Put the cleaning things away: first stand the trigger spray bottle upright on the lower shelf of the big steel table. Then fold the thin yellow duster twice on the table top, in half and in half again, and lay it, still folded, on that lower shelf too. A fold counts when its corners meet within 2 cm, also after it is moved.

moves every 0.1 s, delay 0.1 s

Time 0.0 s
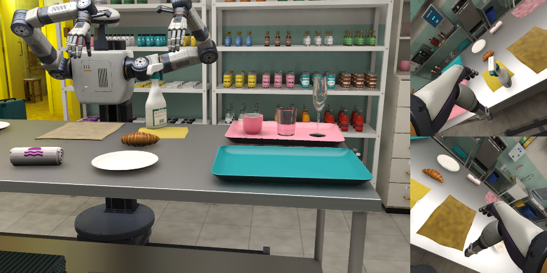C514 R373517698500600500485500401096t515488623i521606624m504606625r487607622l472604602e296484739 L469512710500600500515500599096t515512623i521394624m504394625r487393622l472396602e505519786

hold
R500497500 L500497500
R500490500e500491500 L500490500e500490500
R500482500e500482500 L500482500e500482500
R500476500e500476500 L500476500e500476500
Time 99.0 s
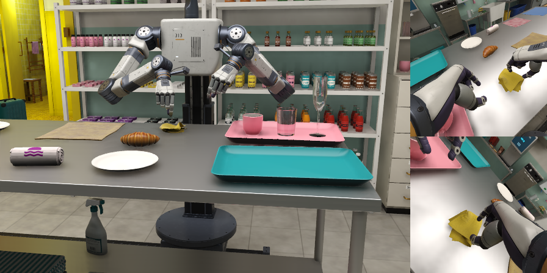C514 R465576672501600495519495402024t515519624i516574625m507543574r490540566l479539559e391562737 L509557668461591514538502593017t515476625i515430626m506457574r490460566l479461559e589560728

R500501495504501501500 L507498502
L503499500
hold
R500500500
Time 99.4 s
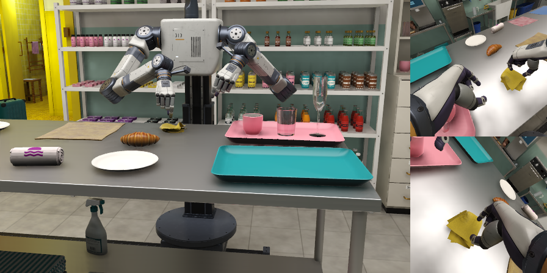C514 R465576671500600500518500402024t515519624i516574625m507543574r490540566l479539559e394560734 L511556669460591514533501594017t515476625i515430626m506457574r490460566l479461559e591560730

hold
R501500500500498500500
R501501500500495500500
R501501500500491500500
R502501500500487499500
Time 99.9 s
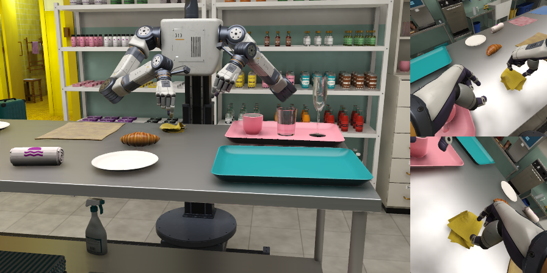C514 R465576671499600500523500403024t515519624i516574625m507543574r490540566l479539559e394560734 L511556669460591514533500594017t515476625i515430626m506457574r490460566l479461559e591559730

R502501500500484499500
R503502500500483500500
R503502500500483500500
R503502500500482500500
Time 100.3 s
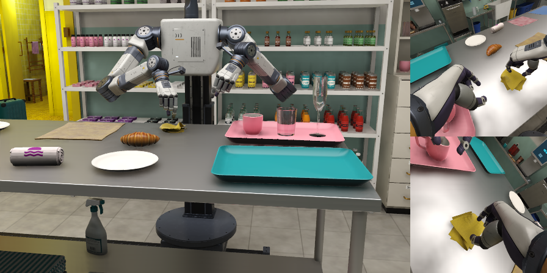C514 R466577671500600500544500410024t515519624i516574625m507543574r490540566l479539559e390559734 L511556669460591514533500594017t515476625i515430626m506457574r490460566l479461559e591559730

R503501500500482499500
R503502500500482499500
R503502500500483500500
R503502500500483500500
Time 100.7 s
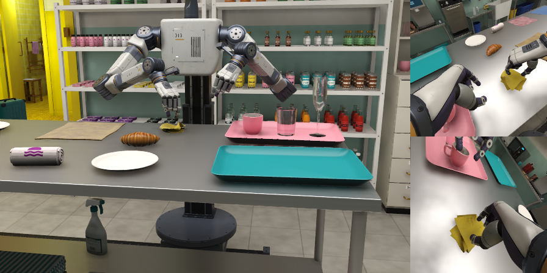C514 R468578671500600500566500425024t515519624i516574625m507543574r490540566l479539559e387556734 L511556669460591514534500594017t515476625i515430626m506457574r490460566l479461559e591559730

R503506498500487500500
R502513496500492500500
R501515494
R501511494
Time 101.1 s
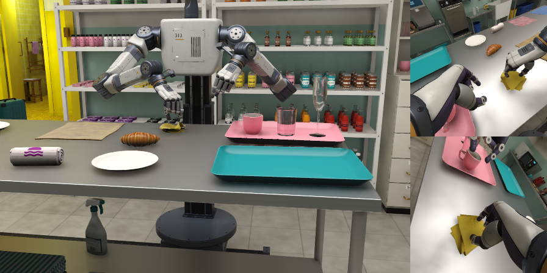C514 R469581670500600500577500436024t515519624i516574625m507543574r490540566l479539559e387555733 L511556669460591514534500594017t515476625i515430626m506457574r490460566l479461559e591559730

R501507494
R501506494
R501507495
R501507495
